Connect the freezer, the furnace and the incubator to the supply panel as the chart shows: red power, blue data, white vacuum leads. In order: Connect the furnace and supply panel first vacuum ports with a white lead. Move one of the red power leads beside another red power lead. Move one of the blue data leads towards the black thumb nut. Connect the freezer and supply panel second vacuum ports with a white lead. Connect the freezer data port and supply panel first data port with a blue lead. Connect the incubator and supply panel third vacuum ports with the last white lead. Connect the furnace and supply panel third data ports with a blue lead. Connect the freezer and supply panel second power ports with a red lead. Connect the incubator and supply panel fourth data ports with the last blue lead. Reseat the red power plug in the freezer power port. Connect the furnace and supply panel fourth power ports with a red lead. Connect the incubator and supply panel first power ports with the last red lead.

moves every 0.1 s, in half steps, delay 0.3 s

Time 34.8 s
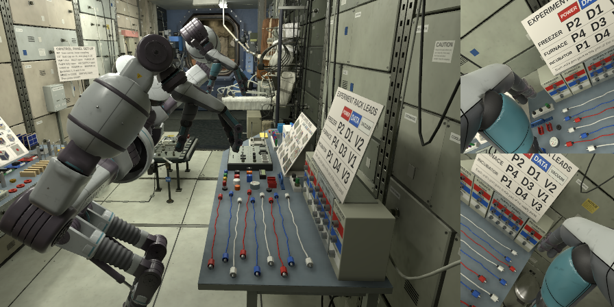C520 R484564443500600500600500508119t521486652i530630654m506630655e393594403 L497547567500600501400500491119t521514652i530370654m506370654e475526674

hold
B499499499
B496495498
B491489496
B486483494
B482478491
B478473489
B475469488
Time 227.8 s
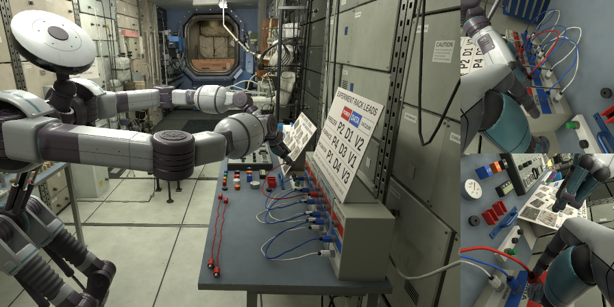C520 R565620565564577497505500600004t521540652i524574655m509556578e461573450 L550613606564577506491499600019t521469653i523415655m509446593e414566671

R511512501
hold
hold
hold
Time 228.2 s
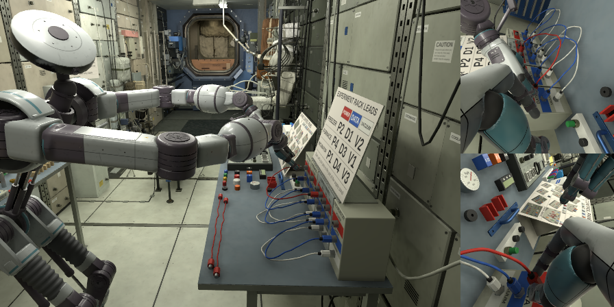C520 R570625567564576497505500600004t521540652i524574655m509556578e461576458 L550613606564577506491500600019t521469653i523415655m509446593e413566672

hold
Rt505524492
R504498501
R509498503501504502500
R514498504
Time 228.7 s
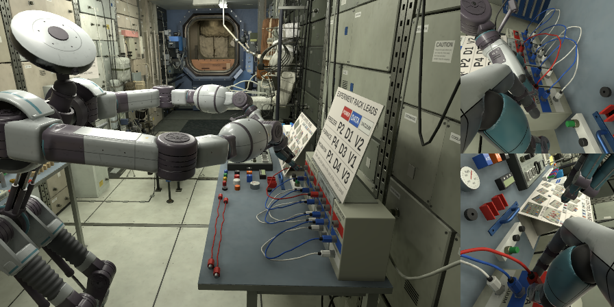C520 R570626567565576497505500600004t521540652i524574655m509556578e461576458 L550613606564577506491499600019t521469653i523415655m509446593e413566672

R513498502
R511500501
R510500499
R510500499
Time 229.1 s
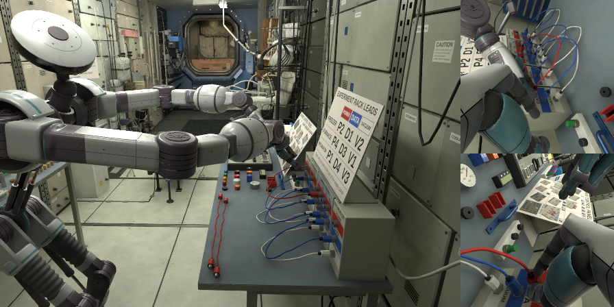C520 R572625568564577496506500600004t521540652i524574655m509556578e462576460 L550613606564577506491499600019t521469653i523415655m509446593e413566672

R513502496
hold
R510504497
hold
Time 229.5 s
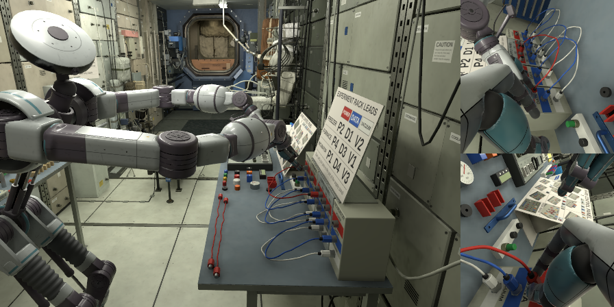C520 R573625568564577496506500600004t523540652i524574654m509556578e462577462 L550613606564577506491499600019t521469653i523415655m509446593e413566672

hold
hold
hold
R515506493t502527490i505473489
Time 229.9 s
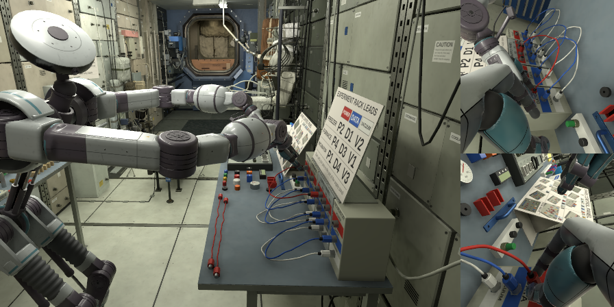C520 R574625568564577496506500600004t523540653i524573654m509556578e462577463 L550613606564577506491499600019t521469653i523415655m509446593e413566672

R522508489t503530489i506471488
R527508487i505470487
R529510486499500498500t502530489i506470487
R527512487
R520512489
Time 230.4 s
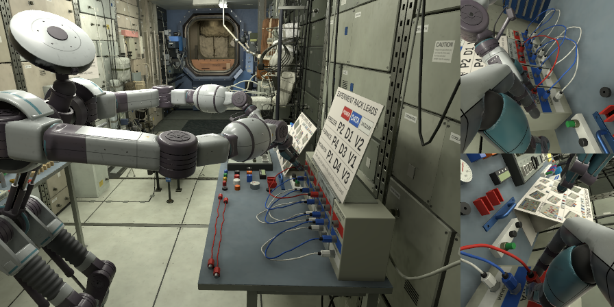C520 R575625567564577496506500600004t524540652i524573654m509556578e461577464 L549613607564577506491500600019t521469653i523415655m509446593e413566672

R515506493
R507502496
R501500497
R497500499
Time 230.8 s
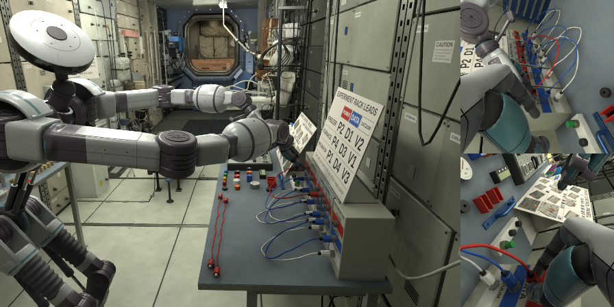C520 R576625567564577497505500600004t523540653i524573654m509556578e461578465 L549612607564577506491500600019t521469653i523415655m509446593e413566672

hold
hold
Rt502523492i504477491
Rt501508498i502492498
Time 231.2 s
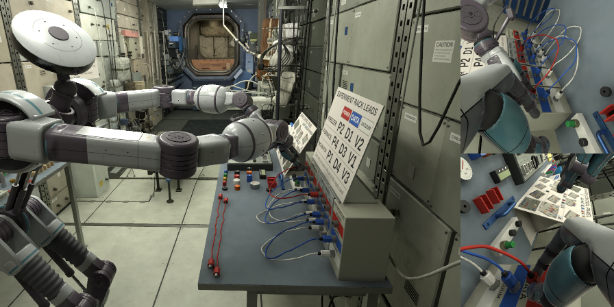C520 R575625567564577496506500600004t522540653i524574655m509556578e462577463 L550613606564577506491500600019t521469653i523415655m509446593e413566672

Rt500499500i500501500
hold
R502500499t500499500
Ri500500499
Rt500497500i499502500
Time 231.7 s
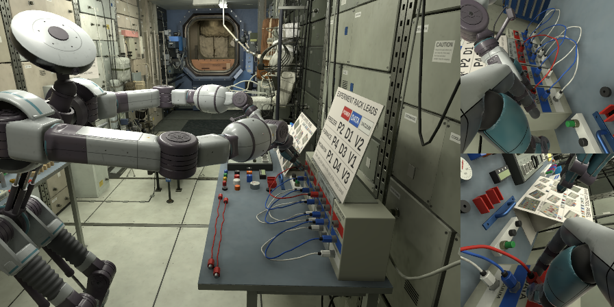C520 R575625567564576496506500600006t522539653i524575655m509556578e461577463 L550613606564577506491499600019t521469653i523415655m509446593e413566672

Rt500493500i499507500m500498503
Rt499491500i498510500m500500505
Rt499495500i499507500m500499510
Rm500501506
